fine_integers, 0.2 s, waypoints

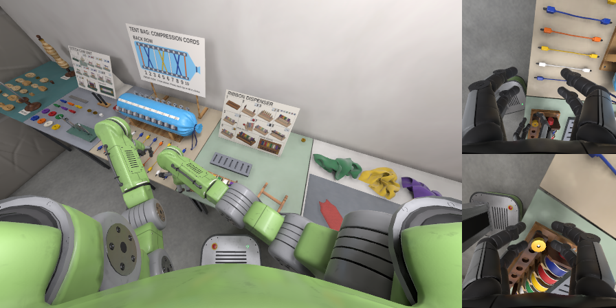R 400 228 68, 0 0 -100, 99 16 0, 40, tips 18 -28 146, 18 28 146, -18 28 146, -18 -28 147. L 466 423 177, 10 13 -99, 96 -28 6, 69, tips 18 43 147, 18 -43 147, -18 -43 147, -18 43 147. Base. Head 0 57. Camera 103 3 812, 54 0 -84, 0 -100 0
40025,22844,6788,-20339,-23918,-51,4021,1840,-2816,14645,1842,2804,14642,-1842,2816,14647,-1842,-2839,14664,46609,42269,17665,-24637,-18634,-2412,6930,1821,4268,14674,1842,-4262,14662,-1842,-4253,14673,-1842,4257,14698,0,0,0,15,9987

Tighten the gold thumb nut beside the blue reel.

39721,22802,6743,-18394,-25443,-32,3849,1839,-2764,14631,1842,2705,14642,-1842,2716,14647,-1842,-2774,14661,46615,42266,17668,-24635,-18633,-2416,6966,1822,4233,14676,1842,-4230,14664,-1842,-4220,14675,-1842,4229,14699,5,-11,-1,-11,9988
